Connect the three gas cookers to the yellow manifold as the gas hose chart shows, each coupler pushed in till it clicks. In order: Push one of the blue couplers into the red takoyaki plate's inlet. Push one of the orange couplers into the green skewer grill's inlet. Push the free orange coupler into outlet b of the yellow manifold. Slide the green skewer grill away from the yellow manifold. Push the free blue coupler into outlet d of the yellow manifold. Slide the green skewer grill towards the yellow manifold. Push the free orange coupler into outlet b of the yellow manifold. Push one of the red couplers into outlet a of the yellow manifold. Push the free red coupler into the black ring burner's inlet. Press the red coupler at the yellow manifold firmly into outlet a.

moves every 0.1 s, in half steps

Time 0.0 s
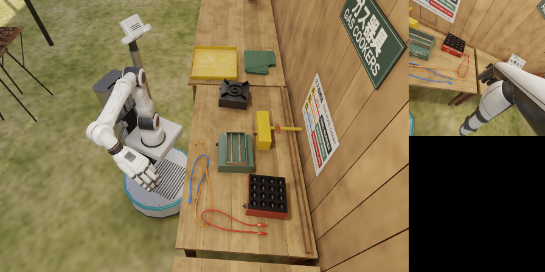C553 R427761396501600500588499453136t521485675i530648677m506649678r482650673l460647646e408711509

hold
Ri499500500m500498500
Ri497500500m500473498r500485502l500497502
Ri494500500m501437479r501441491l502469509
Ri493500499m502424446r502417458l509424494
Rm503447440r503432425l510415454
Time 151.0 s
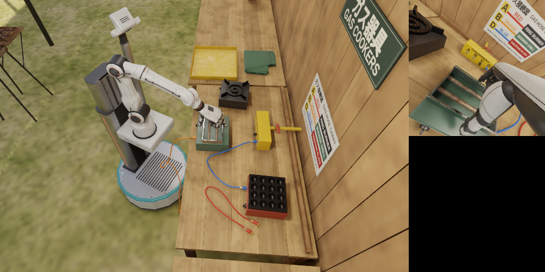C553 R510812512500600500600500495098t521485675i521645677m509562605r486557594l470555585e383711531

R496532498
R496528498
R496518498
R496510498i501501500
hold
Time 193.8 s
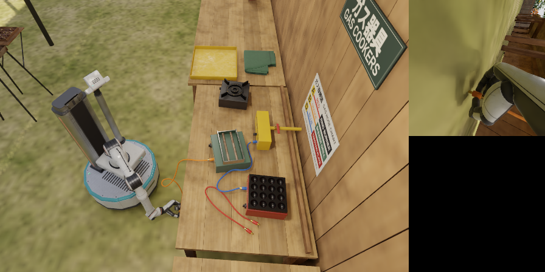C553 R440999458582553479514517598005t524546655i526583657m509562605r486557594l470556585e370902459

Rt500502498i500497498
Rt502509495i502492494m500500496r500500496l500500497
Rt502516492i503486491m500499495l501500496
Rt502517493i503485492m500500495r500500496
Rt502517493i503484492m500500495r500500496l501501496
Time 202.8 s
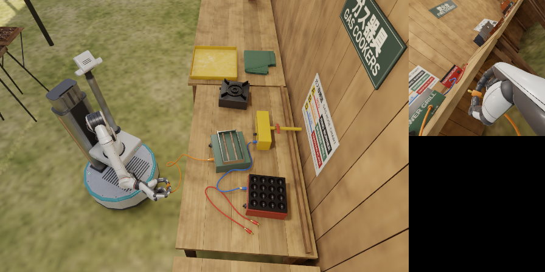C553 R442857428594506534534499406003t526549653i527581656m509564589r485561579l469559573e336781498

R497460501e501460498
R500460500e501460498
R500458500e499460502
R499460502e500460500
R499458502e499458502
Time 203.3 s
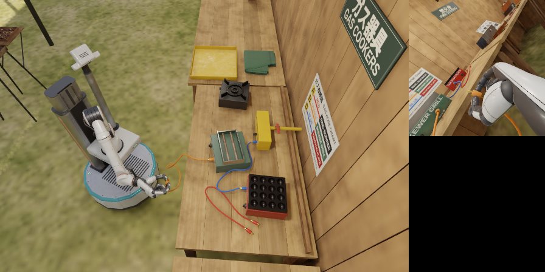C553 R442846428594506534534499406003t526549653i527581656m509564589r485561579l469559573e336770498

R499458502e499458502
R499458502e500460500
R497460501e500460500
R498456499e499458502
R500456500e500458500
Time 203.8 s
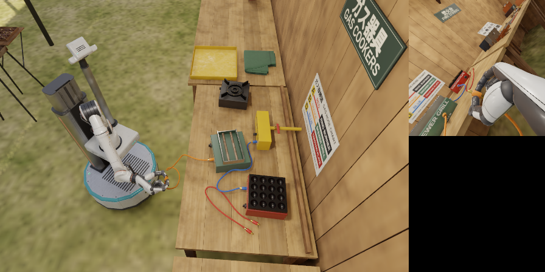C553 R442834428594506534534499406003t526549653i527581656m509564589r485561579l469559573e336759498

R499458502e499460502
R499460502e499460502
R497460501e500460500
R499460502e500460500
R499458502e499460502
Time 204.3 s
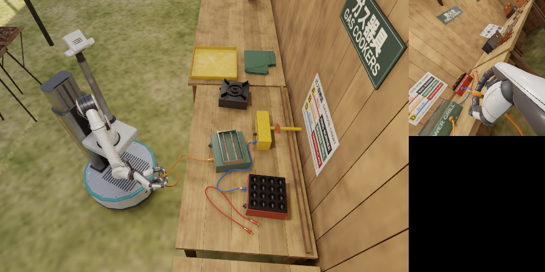C553 R442824428594506534534499406003t526549653i527581656m509564589r485561579l469559573e336748498

R499458502e499460502
R498460499e500460500
R498460499e501460498
R499456502e500458500
R499456502e500458500
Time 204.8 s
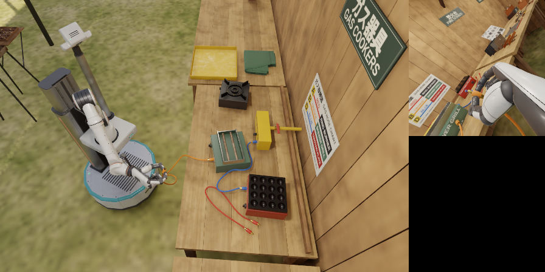C553 R442812428594506534534499406003t526549653i527581656m509564589r485561579l469559573e336737498

R499458502e500460500
R499458502t502516494i502483491e499460502
R499458502e499460502
R497460501e500460500
R497466501e502462496
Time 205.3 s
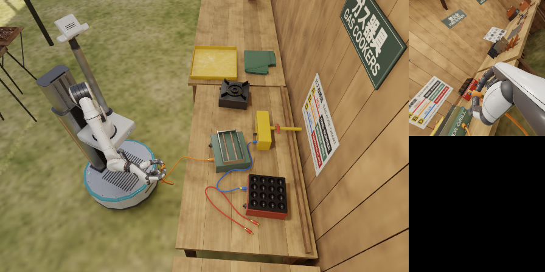C553 R442802428594506534534499406003t526549654i527581656m509564589r485561579l469559573e336726498

R499470502e503464493
R500478500e502472494
R500484500e501484498
R497488501e499492502
hold
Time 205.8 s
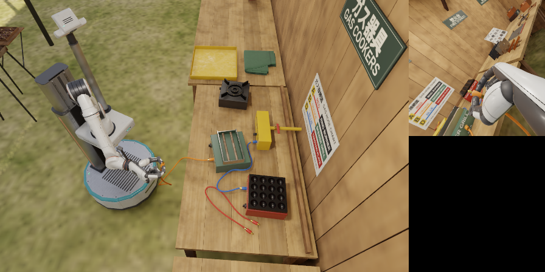C553 R442797428594506534535499406003t526549654i527581656m509564589r485561579l469559573e337720496

hold
hold
hold
hold
R504490526498494504500
R509484554497486507500
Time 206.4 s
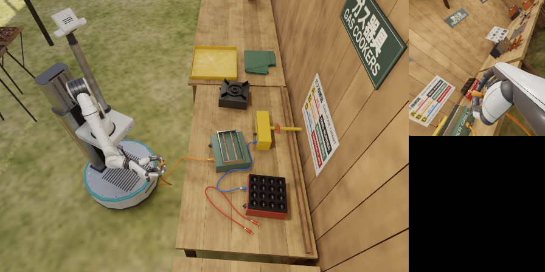C553 R443795432592508537538499407003t526549654i527581656m509564589r485561579l469559573e337719498

R512478573495480511500
R512474582494476513500
R515472590494472515500
R518472593494470515500
R520470598494470515500
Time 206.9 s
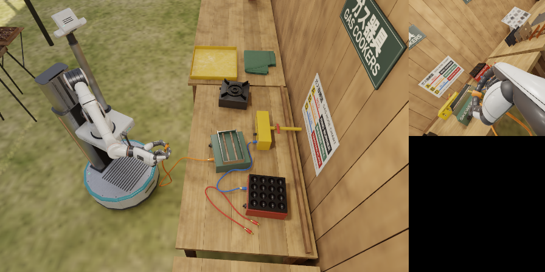C553 R447790456580521557558501419003t526549654i527581656m509564589r485561579l469559573e332714510

R517470601494470515500
R515472600494474515500
R516476599494478513500
R518478604494482513500
R517480606495486515500
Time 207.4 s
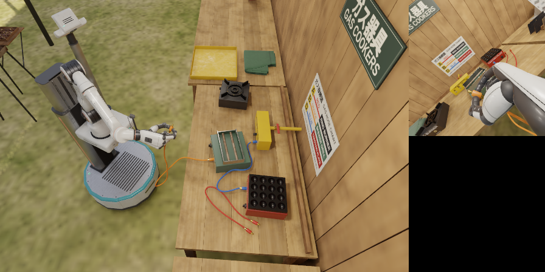C553 R451784485563533570573506431003t526549654i527581656m509564589r485561579l469559573e325711523

R515482605496492514500
R517484601494494513500
R517484601494496513500
R518484599495496511500
R515484590495496511500
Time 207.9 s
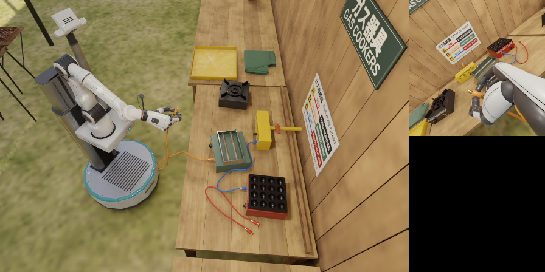C553 R456781513556543571575512434003t525549654i527581656m509564589r485561579l469559573e313711534

R514486578496496509500
R510486563497498507500
R505490548498498506500
R500492524
R499498508499498502500
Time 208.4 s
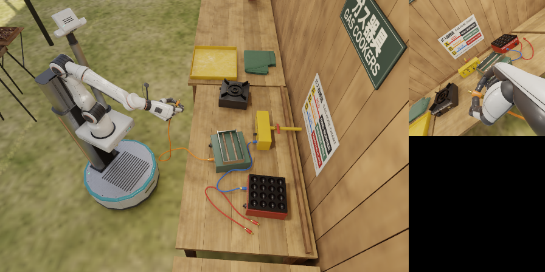C553 R458779526552547571575515435003t525549654i527581656m509564589r485561579l469559573e307711535

hold
hold
hold
hold
hold
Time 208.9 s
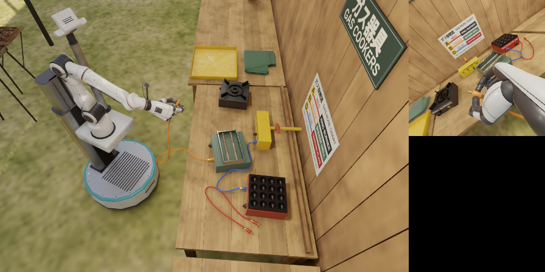C553 R458779526552547571575515436003t525549654i527581656m509564589r485561579l469559573e307711534

R498500499
hold
hold
hold
hold
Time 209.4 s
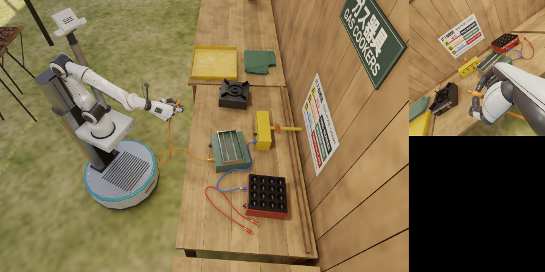C553 R458779526552547571575515436003t525549654i527581656m509564589r485561579l469559573e307711534

B505504500
B513510500
B522518500
B529524500
B536529500
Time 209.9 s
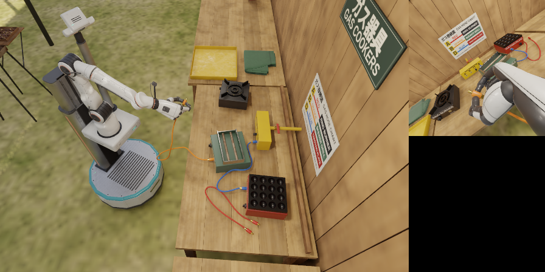C553 R471779528552547571575515436003t525549654i527581656m509564589r485561579l469559573e318711537

B542534501
B547538501
R500500500 B550540500
B551541500
B550541500
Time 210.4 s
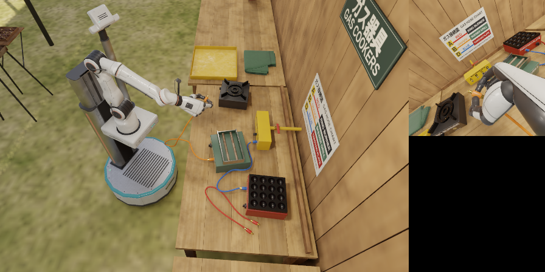C553 R501779534552547571575515436003t526549654i527581656m509564589r485561579l469559573e350711542

B548539500
B544536500
B539531501
B533527501
B525521500
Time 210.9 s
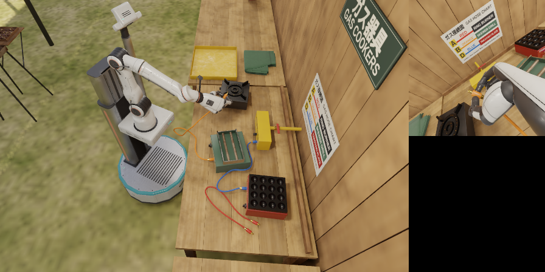C553 R532780540551547571575515436003t526548654i527581656m509564589r485561579l469559573e380711548

B517514500
B508506500
hold
hold
hold
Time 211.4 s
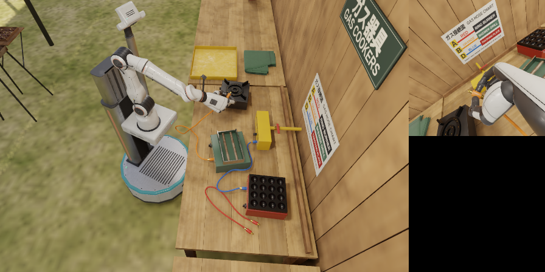C553 R536779541552547571575515436003t526548654i527581656m509564589r485561579l469559573e385711549

hold
hold
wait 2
R498500499499500502500
R503504499497504507500
R507510499492508514500
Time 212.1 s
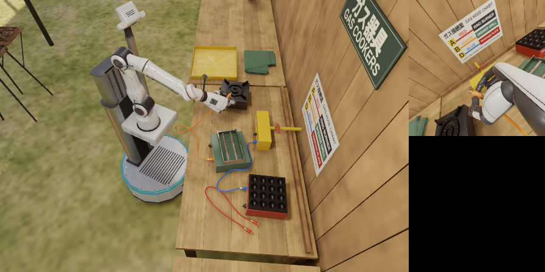C553 R536781541551551569573517434003t526548654i527581656m509564589r485561579l469559573e385711549

R510512498490510518500t502517492i502484491
R511510496490512518500
R511512496490512518500
R512512497490512518500
R512514497490512518500
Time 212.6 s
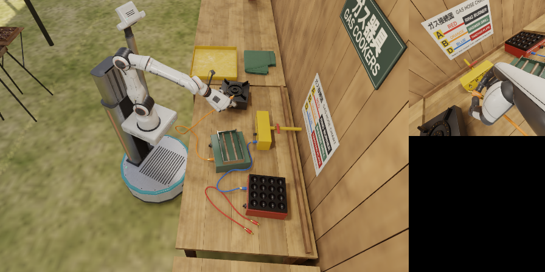C553 R539785539549565559562522425003t526548654i526581656m509564589r485561579l469559573e387711547

R512516497489512519500
R512524497488514519500
R515530496488516519500
R520542494488520519500
R526558491485524520500
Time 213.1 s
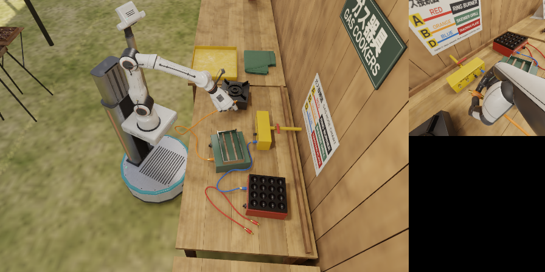C553 R544795537544578544545523414003t526548654i526581656m509564589r485561579l469559573e397710545

R528570490484528517500
R529576489483532514500
R532580488483532514500
R537582486481530514500
R538580482480530511500
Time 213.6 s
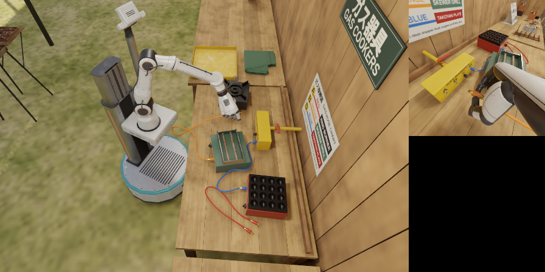C553 R553816532541590518516512402003t526548654i526581656m509564589r485561579l469559573e420714546

R539580480478530510500
R537572479479526508500
R534562482480524506500
R530554482481520505500
R522542485486516503500
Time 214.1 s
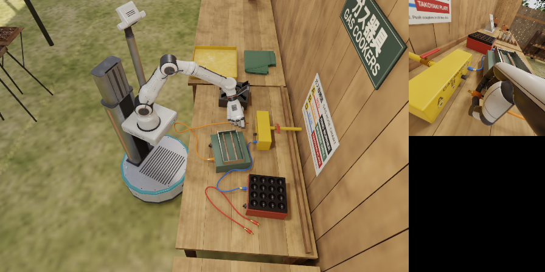C553 R563834526536593492494494400003t526548654i526581656m509564589r485561579l469559573e446726552

R514530489490512502500
R505512493t501517492
R499502497498500499500
hold
hold
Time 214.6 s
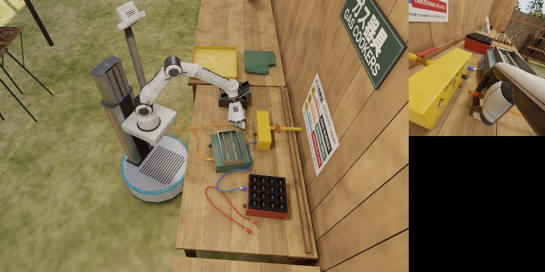C553 R564837525535593488491491401003t525549654i526581656m509564589r485561579l469559573e452731553

hold
hold
R496496498
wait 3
R514502497499502502500
R533506495500502504500
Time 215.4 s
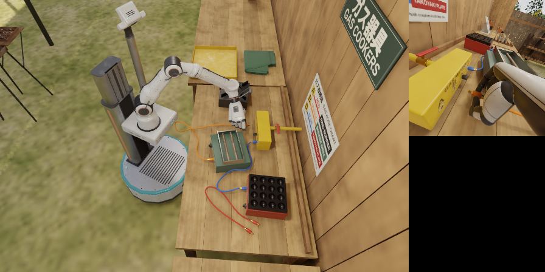C553 R564836525535593488491491401003t525549654i526581656m509564589r485561579l469559573e453732553

R539510495501500507500
R535508495500500504500
R529506498499500502500
R525502498500500500500
R513498499
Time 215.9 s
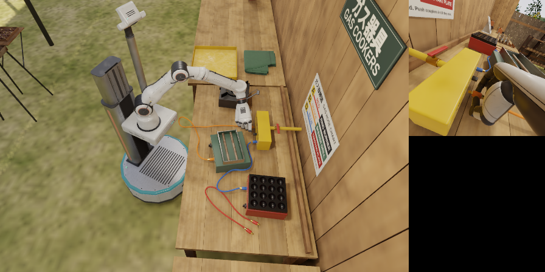C553 R575839524530595488491490401003t525549654i526581656m509564589r485561579l469559573e461740553

hold
hold
hold
R498498499
hold
R502496496
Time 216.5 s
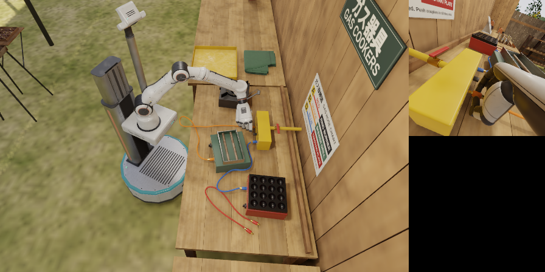C553 R575839524531594488491491401003t525549654i526581656m509564589r485561579l469559573e462740553

R505496493
R507498494
R506498496
R503496497
hold
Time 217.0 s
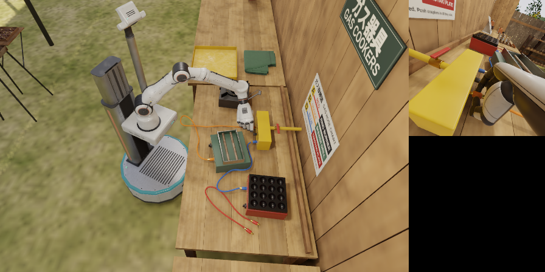C553 R577839523531594488491491401003t523549654i526581656m509564589r485561579l469559573e463741553

hold
R504498502
R507498503
hold
hold
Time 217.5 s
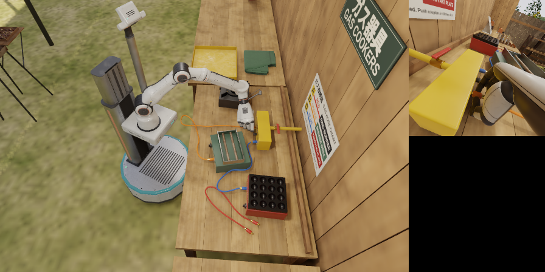C553 R578839524531594488490491401003t523549654i526581656m509564589r485561579l469559573e463742553

hold
R504496502500502500500
R508498501501504498500
R514498502499506497500
R516496503499506497500
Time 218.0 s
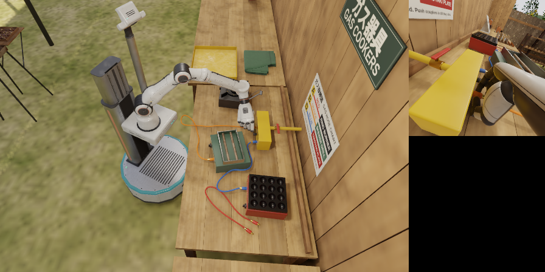C553 R578839524531594487487491401002t523549654i526581656m509564589r485561579l469559573e465744554

R517496501501506498500
R513496499500506500500
R512496498499504502500
R512496498500502504500
hold
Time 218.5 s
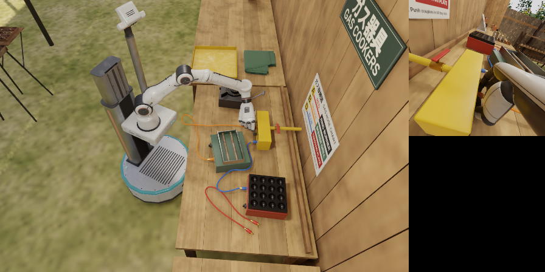C553 R580839524530594485482491402001t521550653i526581655m509564589r485561579l469559573e468747554

R510496498
hold
hold
R503496499500494500500
R494496499500492500500
R489496500499490502500
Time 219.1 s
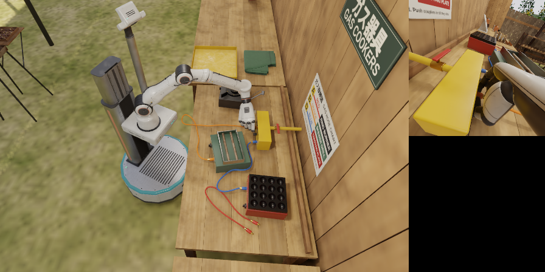C553 R580839524531594486485491402002t522549653i526581656m509564589r485561579l469559573e466745554

R487496501499492502500
R487496501
R488498502502498501500
R489498500t501517492
hold
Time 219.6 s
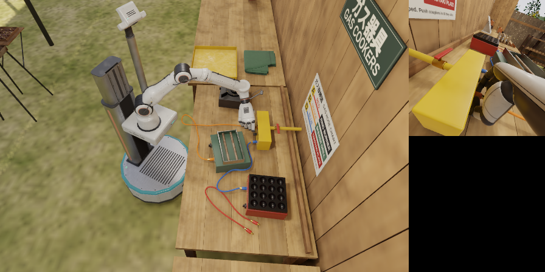C553 R579839524530595488489491401003t524549654i526581656m509564589r485561579l469559573e464743554

hold
hold
R496498500t501513494i503487493
R501498498t500504498i501495498
R501498498t500499500i499500500
